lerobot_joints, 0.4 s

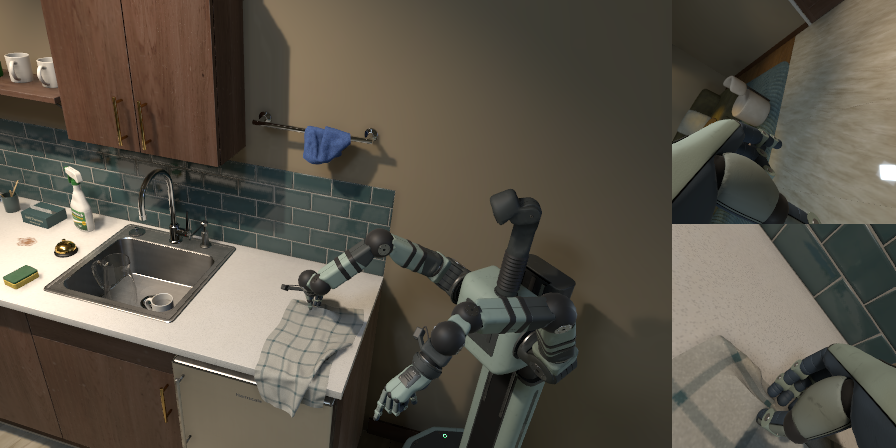R joints 126 15 -6 78 62 -49 73, 447 -474 923, 1 -1 -100, -71 -71 0, 13, tips 12 25 105, 17 49 105, 3 51 105, -10 52 102. L joints 155 12 23 72 35 -42 -25, 600 213 1193, 0 0 -100, -100 0 0, 61, tips 13 11 103, 13 -89 104, 6 -37 62, -8 -33 56. Torso joints 683. Camera 1137 791 2086, -45 -74 -50, -87 48 7
{"right_j1.pos": 125.8, "right_j2.pos": 14.7, "right_j3.pos": -5.6, "right_j4.pos": 77.8, "right_j5.pos": 61.6, "right_j6.pos": -48.9, "right_j7.pos": 72.8, "right_grip.pos": 16, "right_thumb_x.pos": 12.5, "right_thumb_y.pos": 25.1, "right_thumb_z.pos": 104.8, "right_index_x.pos": 17.5, "right_index_y.pos": 49.4, "right_index_z.pos": 105.4, "right_middle_x.pos": 3.3, "right_middle_y.pos": 51.0, "right_middle_z.pos": 105.1, "right_ring_x.pos": -10.3, "right_ring_y.pos": 51.9, "right_ring_z.pos": 102.1, "left_j1.pos": 154.9, "left_j2.pos": 11.7, "left_j3.pos": 22.5, "left_j4.pos": 72.4, "left_j5.pos": 35.2, "left_j6.pos": -42.2, "left_j7.pos": -24.5, "left_grip.pos": 75, "left_thumb_x.pos": 12.7, "left_thumb_y.pos": 10.6, "left_thumb_z.pos": 103.2, "left_index_x.pos": 13.1, "left_index_y.pos": -88.8, "left_index_z.pos": 103.9, "left_middle_x.pos": 5.5, "left_middle_y.pos": -36.8, "left_middle_z.pos": 62.5, "left_ring_x.pos": -8.5, "left_ring_y.pos": -33.5, "left_ring_z.pos": 56.0, "t1.pos": 683.3}

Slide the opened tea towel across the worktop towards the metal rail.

{"right_j1.pos": 125.4, "right_j2.pos": 15.0, "right_j3.pos": -5.5, "right_j4.pos": 77.6, "right_j5.pos": 61.3, "right_j6.pos": -48.9, "right_j7.pos": 72.9, "right_grip.pos": 0, "right_thumb_x.pos": 12.4, "right_thumb_y.pos": 34.1, "right_thumb_z.pos": 105.0, "right_index_x.pos": 17.5, "right_index_y.pos": 40.2, "right_index_z.pos": 104.8, "right_middle_x.pos": 3.3, "right_middle_y.pos": 43.1, "right_middle_z.pos": 105.2, "right_ring_x.pos": -10.3, "right_ring_y.pos": 43.9, "right_ring_z.pos": 102.1, "left_j1.pos": 154.8, "left_j2.pos": 11.5, "left_j3.pos": 22.5, "left_j4.pos": 72.2, "left_j5.pos": 35.2, "left_j6.pos": -42.3, "left_j7.pos": -24.5, "left_grip.pos": 75, "left_thumb_x.pos": 12.6, "left_thumb_y.pos": 10.3, "left_thumb_z.pos": 103.3, "left_index_x.pos": 13.8, "left_index_y.pos": -89.0, "left_index_z.pos": 104.3, "left_middle_x.pos": 5.5, "left_middle_y.pos": -36.7, "left_middle_z.pos": 62.4, "left_ring_x.pos": -8.2, "left_ring_y.pos": -33.2, "left_ring_z.pos": 56.6, "t1.pos": 683.0}
